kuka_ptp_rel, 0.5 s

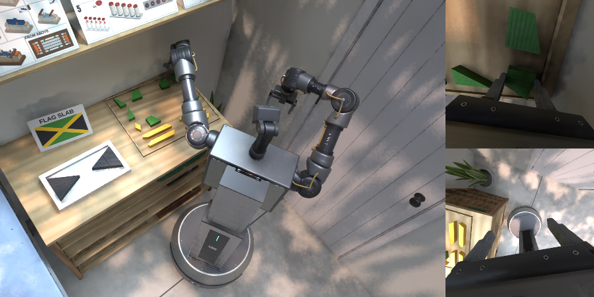R joints 139 3 -113 99 -62 45 -172, 457 -25 274, 0 0 -100, 0 -100 0, 110. L joints -63 145 3 64 -27 46 90, 583 590 46, 0 0 -100, 62 78 0, 54. Torso joints 681. Base. Camera -751 62 1574, 54 5 -84, 35 -92 17

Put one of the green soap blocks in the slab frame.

R: PTP_REL {A1 0.07, A2 -0.18, A3 -0.04, A4 -0.27, A5 -0.06, A6 0.19, A7 -0.12}
L: PTP_REL {A1 8.41, A2 -1.19, A3 -5.14, A4 5.34, A5 -0.86, A6 0.78, A7 1.32}
L: GRIP(50.2)
SET_torso({t1 -0.8})
